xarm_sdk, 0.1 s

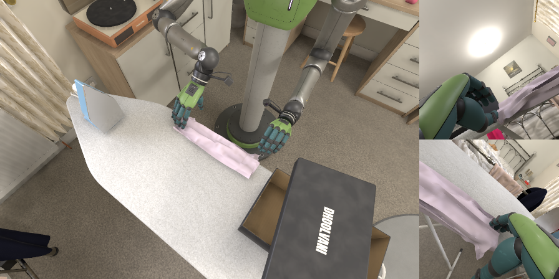R 541 -94 885, 15 -3 -99, 98 -11 16, 96, tips 15 -12 123, 21 106 124, 4 107 126, -13 107 122, -28 105 102. L 537 196 899, 91 -10 -40, -40 3 -92, 16, tips 15 -31 124, 21 -62 125, 4 -63 125, -12 -62 122, -27 -65 109. Camera 900 217 1588, -39 -25 -89, -51 86 -2
right.set_servo_cartesian([540.8, -93.5, 885.1, 171.0, 0.4, 83.5])
right.set_gripper_position(850)
right.move_thumb(14.9, -12.3, 123.0)
right.move_index(21.3, 105.9, 123.9)
right.move_middle(4.0, 106.6, 125.6)
right.move_ring(-12.8, 107.0, 121.6)
right.move_little(-27.8, 104.9, 101.9)
left.set_servo_cartesian([537.5, 196.4, 898.7, -113.5, -0.6, -95.8])
left.set_gripper_position(144)
left.move_thumb(15.1, -31.2, 123.9)
left.move_index(21.0, -62.3, 125.2)
left.move_middle(4.0, -62.6, 125.0)
left.move_ring(-12.4, -62.5, 121.6)
left.move_little(-27.0, -64.7, 109.2)

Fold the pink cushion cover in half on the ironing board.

right.set_servo_cartesian([540.8, -93.5, 884.1, 171.0, 0.4, 83.5])
right.move_thumb(14.8, -12.0, 122.8)
right.move_index(21.2, 105.7, 123.9)
right.move_middle(4.0, 106.8, 125.5)
right.move_ring(-12.7, 107.0, 121.6)
right.move_little(-27.7, 105.0, 102.0)
left.set_servo_cartesian([537.6, 196.4, 898.7, -113.5, -0.6, -95.8])
left.set_gripper_position(147)
left.move_thumb(15.0, -31.5, 124.2)
left.move_index(20.8, -61.7, 125.9)
left.move_middle(3.8, -61.9, 125.2)
left.move_little(-27.6, -64.7, 109.2)
